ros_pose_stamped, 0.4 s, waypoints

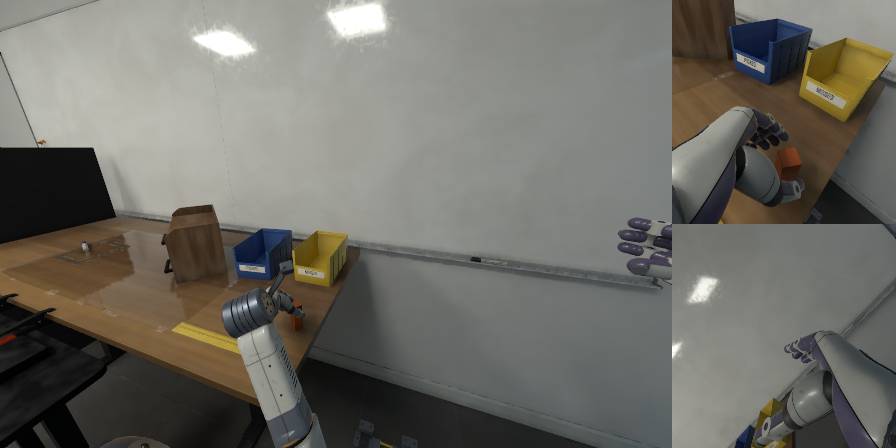R 496 -56 386, 17 98 6, 98 -17 8, 96, tips 15 -12 123, 21 106 124, 4 106 125, -13 107 122, -28 104 102. L 445 469 68, 68 -13 -72, -19 -98 0, 53, tips 15 -16 124, 21 -83 126, 4 -85 125, -12 -86 122, -27 -87 109. Base. Camera 122 59 485, 73 60 -32, 63 -77 0
right_pose: {position: {x: 0.4962, y: -0.0562, z: 0.3862}, orientation: {x: -0.505, y: -0.464, z: -0.574, w: 0.447}}
right_gripper: {position: 0.0960}
right_thumb: {thumb_x: 0.0149, thumb_y: -0.0119, thumb_z: 0.1231}
right_index: {index_x: 0.0211, index_y: 0.1056, index_z: 0.1242}
right_middle: {middle_x: 0.0039, middle_y: 0.1062, middle_z: 0.1253}
right_ring: {ring_x: -0.0126, ring_y: 0.1067, ring_z: 0.1216}
right_little: {little_x: -0.0282, little_y: 0.1044, little_z: 0.1022}
left_pose: {position: {x: 0.4446, y: 0.4689, z: 0.0683}, orientation: {x: 0.924, y: -0.090, z: 0.369, w: 0.037}}
left_gripper: {position: 0.0531}
left_thumb: {thumb_x: 0.0155, thumb_y: -0.0157, thumb_z: 0.1243}
left_index: {index_x: 0.0210, index_y: -0.0830, index_z: 0.1258}
left_middle: {middle_x: 0.0040, middle_y: -0.0845, middle_z: 0.1250}
left_ring: {ring_x: -0.0124, ring_y: -0.0859, ring_z: 0.1217}
left_little: {little_x: -0.0274, little_y: -0.0875, little_z: 0.1095}
base: {forward: 0.0000, left: 0.0000, turn_left: 0.000}

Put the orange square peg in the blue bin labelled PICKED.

right_pose: {position: {x: 0.4962, y: -0.0562, z: 0.3861}, orientation: {x: -0.505, y: -0.464, z: -0.574, w: 0.447}}
left_pose: {position: {x: 0.4449, y: 0.4693, z: 0.0629}, orientation: {x: 0.924, y: -0.089, z: 0.370, w: 0.037}}
left_gripper: {position: 0.0574}
left_thumb: {thumb_x: 0.0147, thumb_y: -0.0151, thumb_z: 0.1241}
left_index: {index_x: 0.0210, index_y: -0.0804, index_z: 0.1258}
left_middle: {middle_x: 0.0040, middle_y: -0.0789, middle_z: 0.1254}
left_ring: {ring_x: -0.0125, ring_y: -0.0798, ring_z: 0.1217}
left_little: {little_x: -0.0275, little_y: -0.0821, little_z: 0.1095}
